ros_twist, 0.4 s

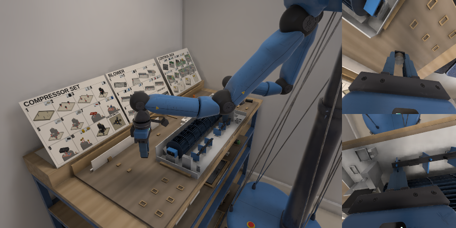R 361 17 56, 0 0 -100, 1 100 0, 2. L 489 588 130, 0 0 -100, -49 87 0, 25. Base. Camera -3 1102 666, 51 -73 -46, -83 -56 -2

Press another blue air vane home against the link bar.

right_twist: {linear: {x: -0.002, y: 0.000, z: -0.001}, angular: {x: -0.01, y: 0.01, z: -0.01}}
right_gripper: {position: 0.024}
left_twist: {linear: {x: 0.000, y: 0.000, z: 0.000}, angular: {x: 0.00, y: 0.00, z: 0.00}}
left_gripper: {position: 0.000}
cmd_vel: {linear: {x: 0.000, y: 0.000}, angular: {z: 0.000}}
